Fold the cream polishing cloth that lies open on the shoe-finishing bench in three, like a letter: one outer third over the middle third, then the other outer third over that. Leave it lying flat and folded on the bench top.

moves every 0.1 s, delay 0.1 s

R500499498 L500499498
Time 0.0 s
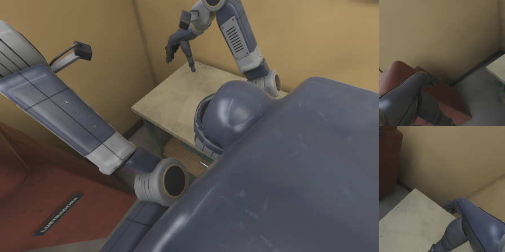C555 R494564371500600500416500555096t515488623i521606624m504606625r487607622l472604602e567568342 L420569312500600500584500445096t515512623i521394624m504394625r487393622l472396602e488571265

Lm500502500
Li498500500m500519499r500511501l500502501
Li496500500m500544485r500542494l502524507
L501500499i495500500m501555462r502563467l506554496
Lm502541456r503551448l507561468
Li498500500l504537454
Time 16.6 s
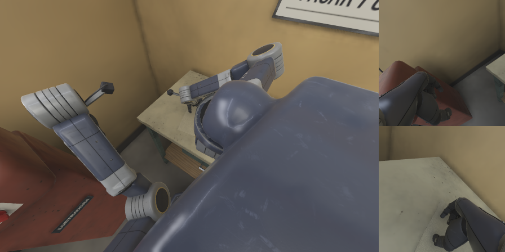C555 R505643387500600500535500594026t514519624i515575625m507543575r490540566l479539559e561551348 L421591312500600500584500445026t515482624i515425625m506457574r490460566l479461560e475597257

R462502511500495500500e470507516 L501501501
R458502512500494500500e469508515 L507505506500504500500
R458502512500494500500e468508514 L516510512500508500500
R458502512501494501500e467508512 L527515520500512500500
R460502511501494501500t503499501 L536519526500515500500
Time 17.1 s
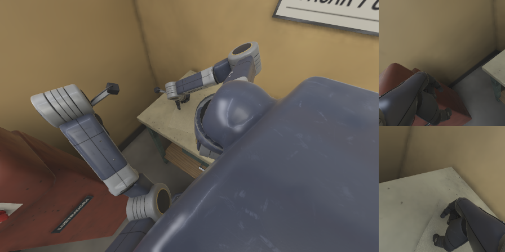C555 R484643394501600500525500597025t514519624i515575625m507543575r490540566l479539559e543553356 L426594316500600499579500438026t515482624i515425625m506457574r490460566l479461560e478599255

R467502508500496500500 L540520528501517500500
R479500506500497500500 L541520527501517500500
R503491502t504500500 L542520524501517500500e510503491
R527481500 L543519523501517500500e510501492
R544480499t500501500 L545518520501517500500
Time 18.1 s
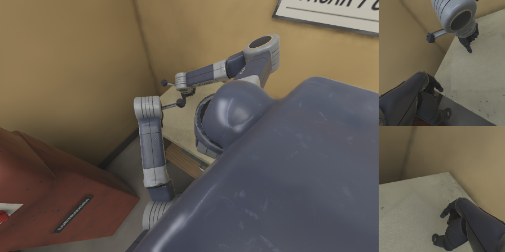C555 R502635398500600501519499598026t515518625i515575625m507543575r490540566l479539559e563544345 L473617342500600499526499404026t515482624i515425625m506457574r490460566l479461560e487602249

R550498499e530490474 L548515514501516500500
R548499499e526491475 L548515512501515499500
R538501499 L549516510501515499500
R527502499 L549517509501514500500
R514502499 L548519507501513500500
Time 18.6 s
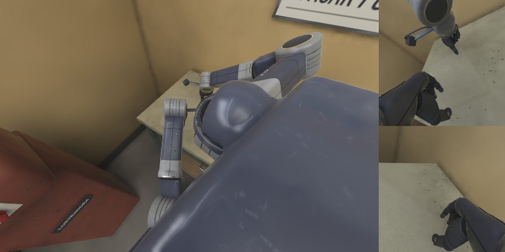C555 R525635399500600500519500598026t515518625i515575625m507543575r490540566l479539559e574540335 L497625349500600500500500400026t515482624i515425625m506457574r490460566l479461560e490599250

L546519505501512499500
L536518501501508499500
L524514499501504500500
L512508498
hold
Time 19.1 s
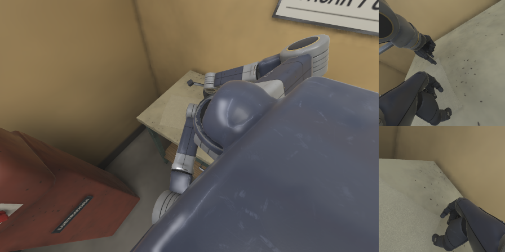C555 R528636399500600500519500598026t515518625i515575625m507543575r490540566l479539559e576540333 L519636351500600500482500402026t515482624i515425625m506457574r490460566l479461560e494595251

hold
hold
hold
R501503501500501500500 L501503500500498499500
R501508502499502500500 L501508501501496499500
R501514503499503500500 L501514502501494500500
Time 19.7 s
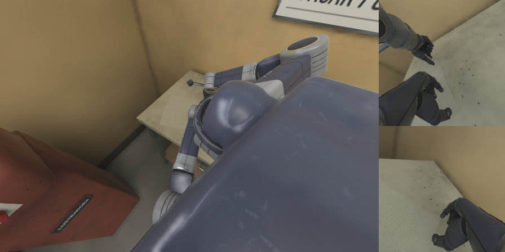C555 R528636399500600500519500598026t515518625i515575625m507543575r490540566l479539559e576541334 L520636352500600500483500401026t515482624i515425625m506457574r490460566l479461560e494595251

R500517503499503500500 L501518502501494500500
R500514501e496511506 L501514501501496500500
R500509499e497507504 L500509499
R500504498e500504501 L500504498
Rt500501500e499503501 Lt500497500i500502500
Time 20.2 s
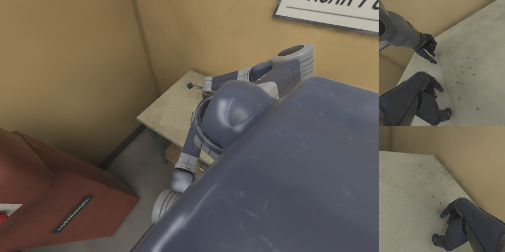C555 R528644401500600499523501597026t515518625i515575625m507543575r490540566l479539559e574547337 L520644353501600502491502400026t515482624i515425625m506457574r490460566l479461560e493595252

R500503497t500506499i501494499m500500499 L500503500t500496500i500504500
R500503496t500512498i501488498m500500497r500500497l500501498 L500503501t500497500i500502500
R500503496t501515497i502485497l501500497 L500503502t500495500i500504500
R499503495t501513498i501488498m500500497r500500497l501500497 L500503502t500497500i500502500
R499502495t501510498i501492499m500500497r500500497l501501497 L499504502t501492499i501507499m500500498r500500498l500500498
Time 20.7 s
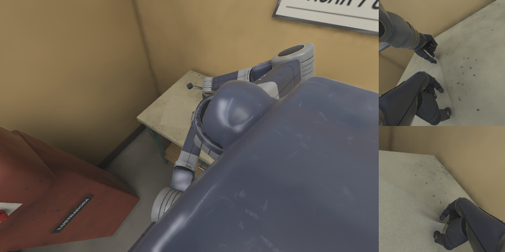C555 R528643400500600499523501597009t515530623i516563623m507543572r490540563l479539557e574546337 L520643355501600502491502400022t514480624i515428625m506457574r490460566l479461560e493593253

R500501495t501507499i500495500m500500497r500500497l501500498 L499504502t501495500i500504500m500500501r500500501l499500500
R500501496t500506499i500495499m500500497r500500497l500500498 L500504502m500500501r500500501
R499501495t500505499i500495499m500500497r500500497l500500498 L500503502t500497501i499502501l500500501
R499501495t500505499i500494499m500500497l500500498 L500504501t500496500i499504500
R500501495t500504499m500500497r500501498l500501498 L500504501t500491500i500505500
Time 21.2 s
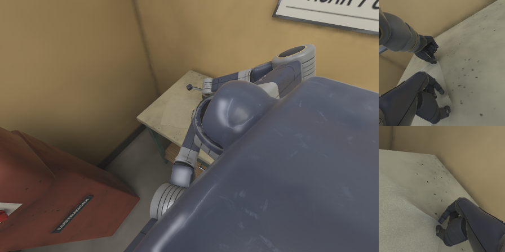C555 R528643398500600499523501597000t516539621i516556622m507543567r491540559l479540553e575547336 L521643357501600502491502400016t515476625i515433626m506457574r490460566l478461559e492590255

R499501495i501495499m500500497r499501498 L499504501t501493500i501506500
R499501495t501505499i501494498m500501498 L499504501t501494500i501505500
Rt501506499r499501499l500501499 L499504500i500502500
Ri501494498m500501499 Lt501492498i500506498m500500499r500500499
Ri501493498r500502499l500501499 Lt501487496i501511496m500500497r500500497l500500497
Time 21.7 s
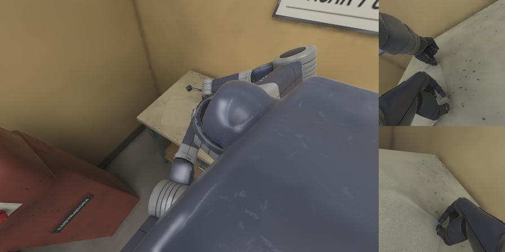C555 R528643397500600499523501597000t516540622i517555623m507544563r490541557l478541551e575547336 L521643358501600502491502400007t514470625i516440625m506457574r490460566l479461559e492588257

Rt501506498 Lt502484495i502513495l501500497
R500502498 L500503499t501489497m500500497r500500497
Rt501507498i501492498 Lm500500497r500500497l501499497
Li501507498m500500497
Li501508497m500500497r500500497
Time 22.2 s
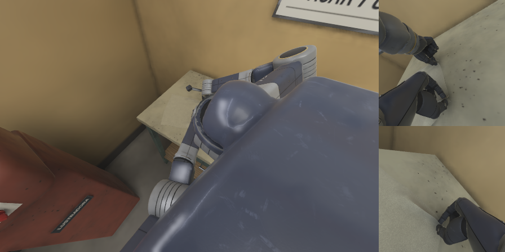C555 R528643397500600499523501597000t515540622i516555623m507545563r490543556l478542551e576547335 L521643358501600502491502400000t515462623i517446623m506456570r490460562l479461556e492588257

Rt501508498i501492497 Lt501491497m500500497r500500497l500500498
Li501509497m500500497l500500498
Rt501509497i501491497 Lm500500497r500499497l500500498
Lm500500497l500499498
R499498498499500498500 L499499498500500498500t501490497
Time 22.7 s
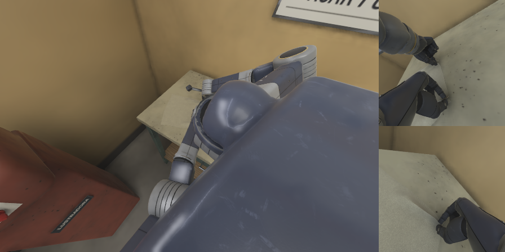C555 R527643397500600499523501597000t515540623i516555624m507545563r490543556l478542551e576547335 L521643358501600502491502400000t515462623i517447624m506456565r491459558l479460552e492588257

R498491498498500495500t501509497 L498492498500501495500m500499498r499499499
R496485499498499492500 L496485498499502493500l500499499
R494482499498499491500i502491496e483482513 L493482498499501492500t501490497i501509497r499499499
R494486499499499493500i502490496 L494486499500501494500r500498499
R497493499 L498493499i502510496
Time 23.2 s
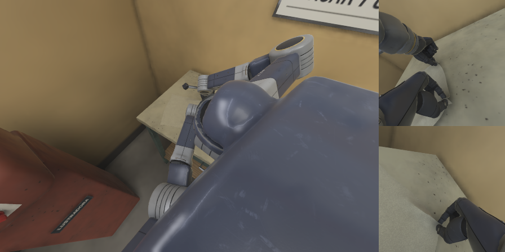C555 R526638396512599496522501598000t515540623i517554624m507545563r490543556l478542551e569540340 L519638358511599501490502401000t515461623i517447624m506455563r490458556l478458551e491591255

R500498499500500499500t501509497 Lt501489496
L501499498i502510496
hold
hold
hold
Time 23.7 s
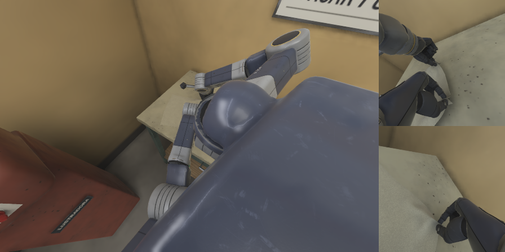C555 R526637396514599496522501598000t516540623i517554624m507545563r490543556l478542551e569540340 L519637358512599501489502401000t515461623i517447624m506455563r490457556l478458550e491591255

R494493500499500496500 L494493499499500496500
R488487501498500492500 L488487500499500493500
R483485502498499491500 L483484502499501492500
R481486502498499491500 L480486502499501492500e494495506
R479488502498499491500 L478487502499501492500
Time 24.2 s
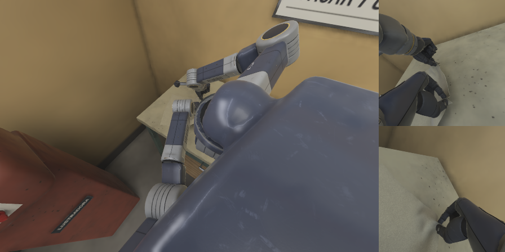C555 R520631398526596493521501598000t516540623i517554624m507545563r490543556l478542551e560537346 L512631359524597499488502401000t515461623i517447624m506455563r490457556l478458550e489591256

R477490502498499491500 L478490502499502492500
R477493503499499491500e465502517 L477494502499502492500
R476497503498499491500e464504516 L477497502499501492500
R478500503498499491500e466507514 L478500502499501493500
R480503502498498490500 L480503501499501493500
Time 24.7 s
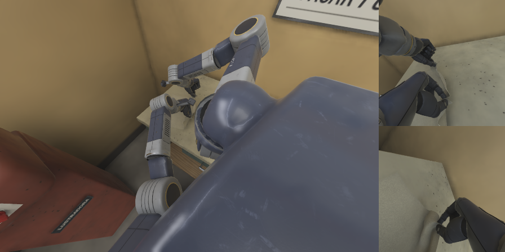C555 R508629400541591491520501598000t516540623i517554624m507545563r490543556l478542551e546537353 L502629361537593497486502401000t515461623i517447624m506455563r490457556l478458550e484589259

R484505502499499490500 L483505500499501492500
R487507502499499491500 L486507499499502492500
R490507502499499491500 L490507499499502492500
R493507501499499492500e480517505 L493507499499501493500
R496507500499499495500e490517503 L495507498499500496500
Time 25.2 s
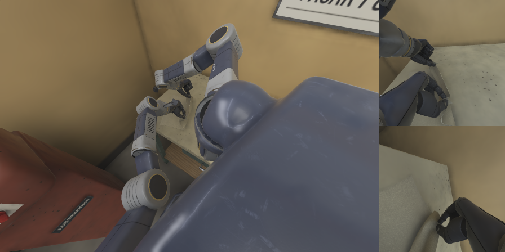C555 R501633401558581489518501598000t516540623i517554624m507545563r490543556l478542551e528545358 L494633361551586493483502401000t515461623i517447624m506455563r490457556l478458550e474587263

R499506500500499498500e498513501 L498506497
R500503499e498509501 L500503497
L501500497500500500500
L500499498
hold
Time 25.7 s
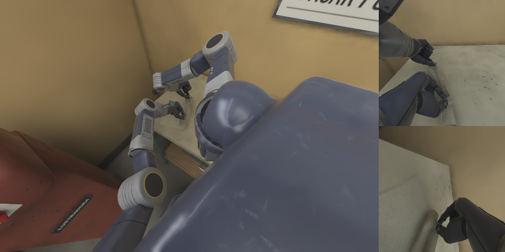C555 R501634402559580489517501599000t516540623i517554624m507545563r490543556l478542551e527548359 L494634361552585492484501401000t515461623i517447624m506455563r490457556l478458550e473587263

hold
R501499499
hold
Rt500504498i500495498m500500502r500499502l500499501 Lt501494498i501505498m500500502r500501502l500501501
Rt500495500i499504500m499499507r500499504l501498505 Lt500503500i499495500m500503504r500503506l501501503
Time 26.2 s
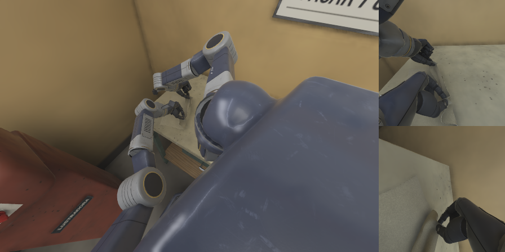C555 R501634402559580489517501599000t516540623i517554624m507545563r490543556l478542551e528548359 L493634361552585493484501401000t515461623i517447624m506455563r490457556l478458550e473586263

Rt499488501i498511501r500497507l501498507 Lt500510501i498488501m500501509r500503509l501503506
Rt500488502i499512502m500499508r500498507l501499506 Lt500511501i498487501l501502507
Ri499508501m500500505r500499505 Lm500499505
Rt500497501l500500502 Li499497500m500500502r500500502
Rm500500502r500500502 Lt500501500m500500502l500500502
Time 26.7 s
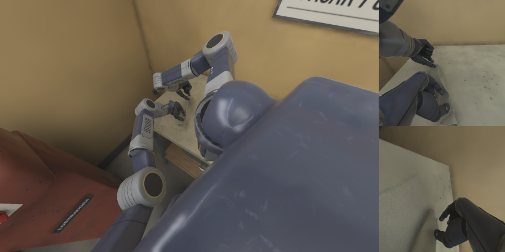C555 R501634402559580489517501599012t515528624i515566625m506543573r490540565l479539558e528548359 L493634361552585493484501401012t515472624i515434625m506456573r490460565l479461558e473586263

R500498499m500500501l500500501 L500498498
R500493499500500501500 L500494498
R501487498500500503500 L499489498501500502500
R502483498501500508500 L497484498501500506500
R502481498503500513500 L495481498502500510500
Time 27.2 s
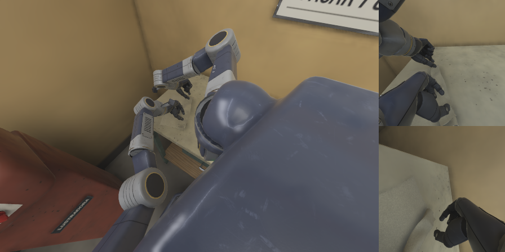C555 R501630402554583490517501599012t515528625i515566625m506543574r490540566l479539559e532545358 L493630361549587493484501401012t515473624i515434625m506456574r490460566l479461560e475587263

R503484498503501515500 L493483499502500513500
R503488498503501516500 L492488500502500514500
R502492499503500516500e529493490 L490491501503500514500
R502494499503500516500 L491494500503500514500
R502495498502500513500 L493496499502500512500
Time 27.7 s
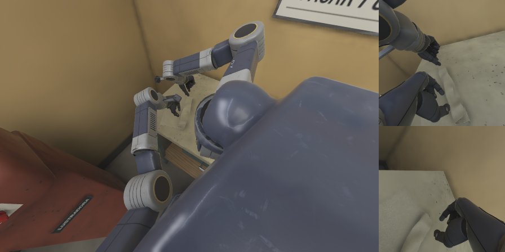C555 R501625402527596494517501599012t515528625i515566625m506543574r490540566l479539559e549540353 L487625362525597498483502401012t515473624i515434625m506456574r490460566l479461560e477587262

R502496498501500509500 L496497499501500508500
R501498498501500505500 L498498499501500504500
L499499498
hold
R500499499
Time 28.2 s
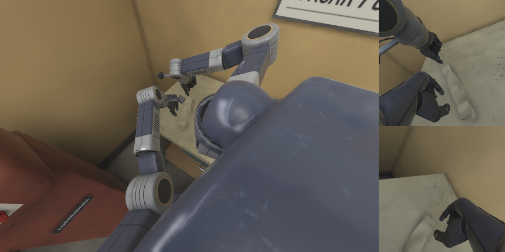C555 R501624402519598496517501599012t515528625i515566625m506543574r490540566l479539559e554540350 L485624362517599499483502401012t515473624i515434625m506456574r490460566l479461560e478588262

R500499499 L501499498t500496500i500503500
R495502497500500502500 L504502497500500502500t500495500
R489505495501500503500 L507506494500500504500i501503500
R483509493502500505500 L510510492501500505500t500496500i501504500
R478512491502500506500 L513513490501500506500
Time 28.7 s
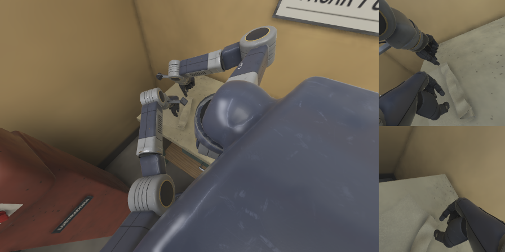C555 R497626401516599497517501599012t515528625i515566625m506543574r490540566l479539559e553542351 L487626361513599499483501401006t515468624i516437625m506456574r490460566l479461560e479589261

R476515490502500507500e490512506 L514516490500500507500t500499500i499500500
R476516491502500507500e489513506 L513517491500500507500t500494499i500504499m500500499r500500499l500500499
R478517492501500506500 L510518492501500505500t500499500i500501500m499500500r499500500l500499500
R480520493501500505500 L508519493501500504500t500494498i501506498m500500499r500500499l500499499
R486524494501500504500 L506520496t500503501i500499501m500500501r500500501l500500501
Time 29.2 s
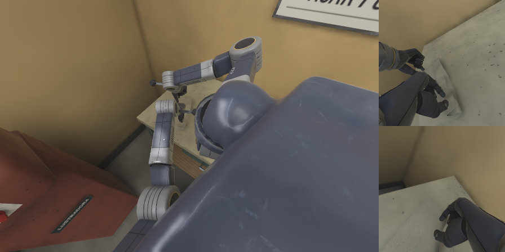C555 R483636397503600499517500599012t515528625i515566625m506543574r490540566l479539559e547551355 L493637357501600500483501401000t516463624i516442624m506456574r490460565l479461559e484596255

R492525496501500503500 L503519497500500501500
R497516498 L500514498
R499506498 L501507498
L507504497t500501500
Rt501499500 L513503496
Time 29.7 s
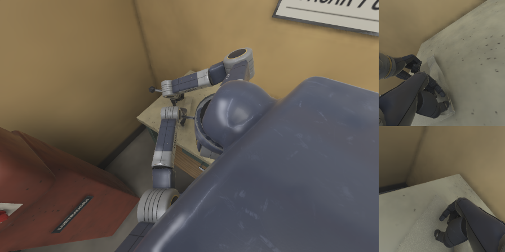C555 R480643396500600500517500599011t514529624i515566625m506543574r490540566l479539559e545557356 L495643357501600501483501401002t515465624i516440626m506456575r490460566l478461560e483598254

Ri500499500 L516504495t500501500
L518504494e510499496
Rt502499500 L523504492t501502500
L528504491t502503501i499501500
L530504491t503503501
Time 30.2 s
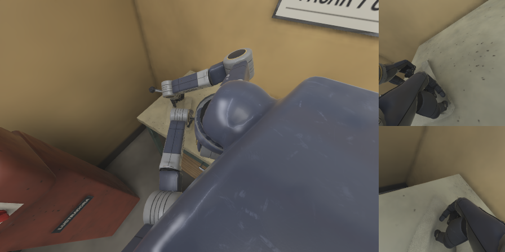C555 R480644396500600500517500599012t514528624i515565625m506543574r490540566l479539559e545557356 L504643355500600501483501401001t513464623i516440626m506456575r490460566l478461560e487598253

L530503491
Rt502505499i501495499m500500499r500500499l500500499 L530503491t504504501
Rt502509498i501492498m500500497r500500497l501500497 L528502491t503503501
Ri501492498 L518503493i500499500
Rm500500497r500500497
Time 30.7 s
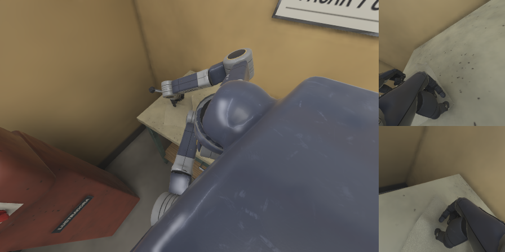C555 R480644396500600500517500599004t515532623i516560624m506543572r490540564l479539558e545558356 L518643352500600501483501401003t516467624i516441626m506456575r490460566l478461560e492597251

Rt500502500i500499500m500500497r500500497l500500498
Rt500500501i500501501m500500497l500500498 Lt501501500
Rt500499501i499502501m500500497r500500497l500500498
Rm500501498r500501499l500501499 Li500499500
Rt500498501i499502501m500501500l500501500
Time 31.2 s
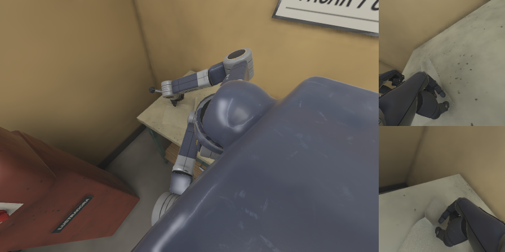C555 R480644396500600500517500599002t515534623i516559624m507544567r490540560l479540554e545558356 L519643352501600501483501401003t516467624i516441625m506456575r490460566l478461560e493597251

Ri499503501m500500502r500501501l500500501
Rr500500501l500500502 L501502498t500503501i499496500
R503497499t500497501m500500502r500500502 L501501498
R505489500i499504501m500500502r500500502l501499502e504490499 L501498498t500504500i499495500
R512480502t500497501m500499504r500500502l501499503e511484497 L501495498t501508500i499493500
R521476503t500499500i500501500m499500504r500500504l500499503e520480492 L501491498t500505500i499498500
R529478504r500500502 L502488499t500506500i500494500
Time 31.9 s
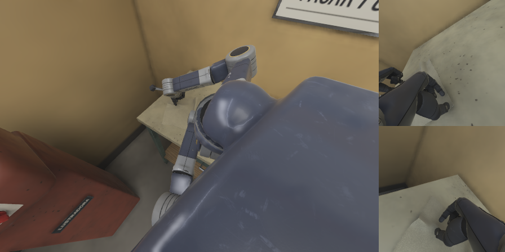C555 R483640396500600500517500599007t515531624i515563625m507543571r490540563l479539557e548554354 L519643351500600500483500401010t516471625i515436625m506456575r490460566l478461560e493597250

R533482505t500502500i500499500r500500502l500500501 L503487500t499501500i500498500
R535488506t500503500i500498500 L503489501t499506500i500492500
R535493507t500500501i499500500e525491484 L503490502t500501500i500498500
R530497505t500501500i500499500e518492487 L502492502t500506500i500494500
R522501503t501506498i501494498m500500499r500500499l500500499 L502494502
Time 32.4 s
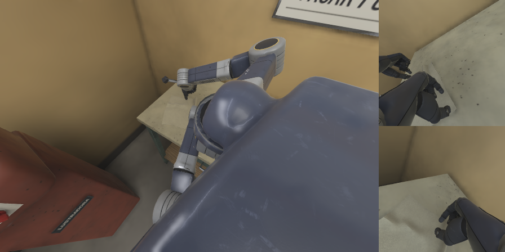C555 R500632400500600500517500599005t515533624i515562625m506544574r490540566l479539559e562546347 L520637352500600500483500401020t515477625i515429625m506456575r490460566l478461560e494594251

R513501502t500501500i500499500m500500501r499500500l501500500 L501496500
Rt500505499i500496499m501500500r500500499l500500499 L501498499
Rt501508498i501493498m500500497r500500497l500501498
Rt500499501i500502501m500500499r500500499l500500499
Rt500498501i500503501m500500501r500500501l500500501
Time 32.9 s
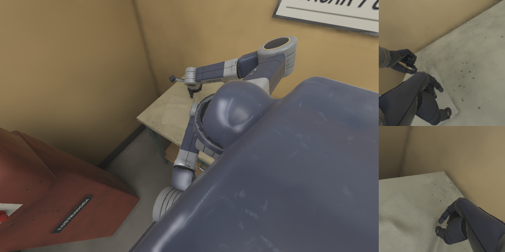C555 R506632402500600500517500599000t515538623i516557624m506544573r490540565l479539558e565545344 L521635353500600500483500401025t515481625i515425625m506456575r490460566l478461560e494593252

R503500497t499493501i499507501m500500502
R508500495t500489501i499509501r500500502
R508500496t500484500i499514500 L500500498500499500500
R504499498t500486500i499513500 L499502498
R507500496500499500500 L498504498501498501500
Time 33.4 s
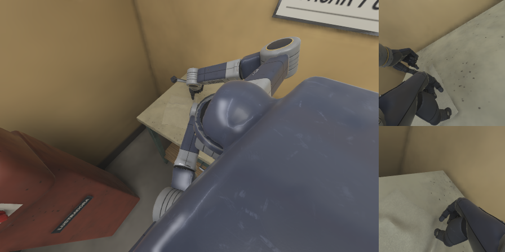C555 R509632401500600500517500599013t515527625i515567625m506544574r490540566l478539559e567545343 L521635353501600500484500401025t515481625i515425625m506456575r490460566l478461560e494593252

R515501494t500496500 L497505499501497501500
R520503492500499500500 L499506499501497500500
R521504491500498500500e512497488 L499506499501497500500
R519508492 L498506498501497500500
R517511493499499500500 L498506498501497500500
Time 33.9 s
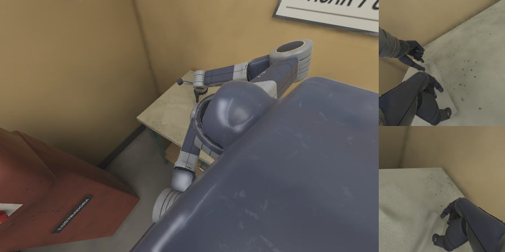C555 R516634398500600500515500599026t515518624i515575625m506544574r490540566l478539559e573544337 L520639353500600501488501401026t515481625i515425625m506456575r490460566l478461560e494594252

R511516495 L499507499
R507519497 L500506499500499500500
R502517498 L499507499
R501512499 L499507499
R503506499501501500500 L500505498
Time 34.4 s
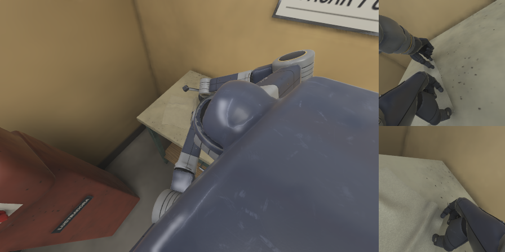C555 R522643396500600499514501599026t515518624i515575625m506544574r490540566l478539559e576551335 L519643354500600502492502400026t515481625i515425625m506456575r490460566l478461560e493595251

R508503500500502500500
R512503502500504500500i500500501e503500497
R513503503500504500500e503500497
R513503502500504500500e503501497 Lt500501500
R513504502500505500500t498502500e503501497
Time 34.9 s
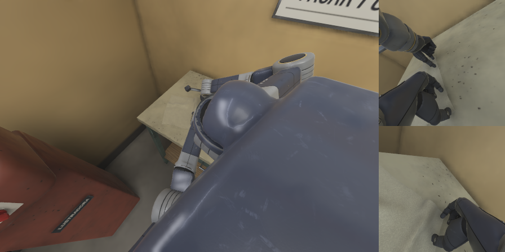C555 R525644398500600499518501598026t516518624i515574625m506544574r490540566l478539559e577551335 L520644354500600502492502400025t515481624i515425625m506456575r490460566l478461560e493594252

R510504501i500502500 Lt501501500
Ri500503500
Lt501502500
Rt498504499
Rt498505499i499501500 Lt501500500i500501500
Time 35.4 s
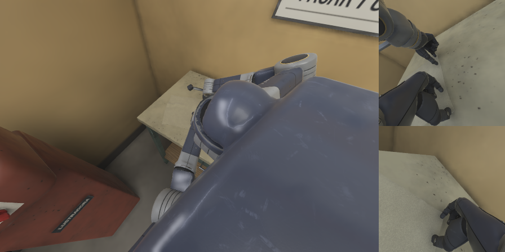C555 R529644399499600499522501598027t516516625i516574625m506544574r490540566l478539559e578550334 L520644354500600502492502400025t515481624i515425625m506456575r490460566l478461560e493594253

R502504498t500506499i500498500 L500503499t500498500i500503500m500500499r500500499l500500499
R502503497t501511499i501492499m500500498r500500498l501500498 L500503501t501492499i501508499m500500497r500500498l501500498
R501503496t501515498i501487498m500500497r500500497 L500503502t501487498i501513498r500500497l501500497
R500503495t501514498i501487498m500500497l501500497 L499503502t501486498i501513498m500500497r500500497
R500503495t501513498i501490498m500500497r500500497 L499503502t501489498i501510498m500500497r500500497l501500497
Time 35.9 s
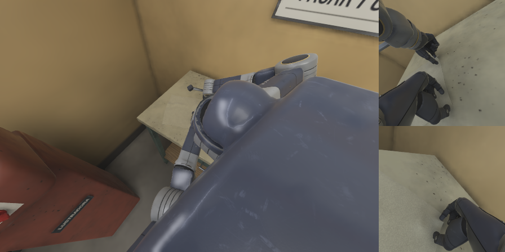C555 R528644398499600499522501598014t515525623i516565624m506544571r490540564l479539558e578550334 L520644355500600502492502400011t516472623i516435624m506456572r490460564l479461558e493593253

R500503496t501511498i501493498m500500497r500500497l501500498 L500502502t501492499i501508498m500500497r500500497
R500503496t500509498i500494499m500500497r500500497l500500498 L500502502t500494499i500506498m500500497r500500497l501500498
R500502496t500507498m500500497r500500497l500500498 L500501502t500495499i500505499m500500497r500500497l500500498
R500502496t500505499i500496499m500500497l500500498 L500501502t500495499i501504499m500500497l500500498
R499502496t500505499i501495499m500500497r500501497l500501498 L500501502i501504500m500500497r500499497l500500498
